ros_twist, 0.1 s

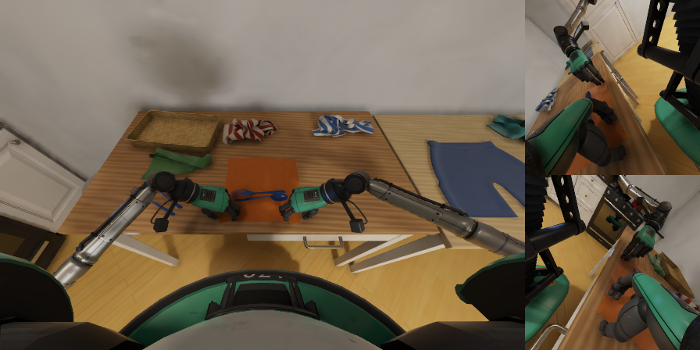R 311 -109 838, 0 9 -100, 0 100 9, 46, tips 14 16 124, 23 77 125, 6 77 125, -10 41 66, -21 39 59. L 313 124 837, 1 -9 -100, 0 100 -9, 46, tips 15 -16 124, 24 -77 125, 7 -77 125, -10 -41 66, -22 -39 60. Base. Head 0 52. Camera 93 0 1377, 58 0 -81, 0 -100 0

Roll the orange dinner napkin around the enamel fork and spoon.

right_twist: {linear: {x: 0.000, y: 0.000, z: 0.000}, angular: {x: 0.00, y: 0.00, z: 0.00}}
right_gripper: {position: 0.045}
right_thumb: {thumb_x: 0.000, thumb_y: 0.000, thumb_z: 0.000}
right_index: {index_x: 0.000, index_y: 0.000, index_z: 0.000}
right_middle: {middle_x: 0.000, middle_y: 0.000, middle_z: 0.000}
right_ring: {ring_x: 0.000, ring_y: 0.000, ring_z: 0.000}
right_little: {little_x: 0.000, little_y: 0.000, little_z: 0.000}
left_twist: {linear: {x: 0.000, y: 0.000, z: 0.000}, angular: {x: 0.00, y: 0.00, z: 0.00}}
left_gripper: {position: 0.045}
left_thumb: {thumb_x: 0.000, thumb_y: 0.000, thumb_z: 0.000}
left_index: {index_x: 0.000, index_y: 0.000, index_z: 0.000}
left_middle: {middle_x: 0.000, middle_y: 0.011, middle_z: 0.000}
left_ring: {ring_x: 0.000, ring_y: 0.000, ring_z: 0.000}
left_little: {little_x: 0.000, little_y: 0.000, little_z: 0.000}
cmd_vel: {linear: {x: 0.000, y: 0.000}, angular: {z: 0.00}}
head: {pan: 0.00, tilt: 0.00}
